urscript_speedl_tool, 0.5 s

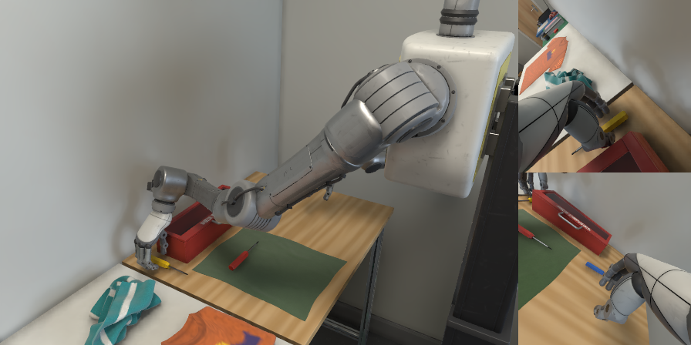R 196 643 1218, 0 100 0, -85 0 53, 39, tips 14 23 134, 25 78 136, 6 78 135, -12 79 131. L -290 740 1007, 12 98 17, 56 -21 80, 38, tips 14 -24 134, 25 -78 135, 6 -78 135, -11 -78 131. Base. Camera 1570, 0 42 91, 100 -1 0

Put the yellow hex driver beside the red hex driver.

speedl(in_tool([0.000, 0.000, 0.000, 0.00, 0.00, 0.00]), a=5) # right
rq_move(159) # right
set_thumb([0.000, 0.000, 0.000]) # right
set_index([0.000, 0.000, 0.000]) # right
set_middle([0.000, 0.000, 0.000]) # right
set_ring([0.000, 0.000, 0.000]) # right
speedl(in_tool([0.000, -0.005, 0.020, 0.00, 0.00, 0.00]), a=5) # left
rq_move(166) # left
set_thumb([0.000, 0.000, 0.000]) # left
set_index([0.000, 0.005, 0.000]) # left
set_middle([0.000, 0.004, 0.000]) # left
set_ring([0.000, 0.003, 0.000]) # left
set_base([0.000, 0.000, 0.000])
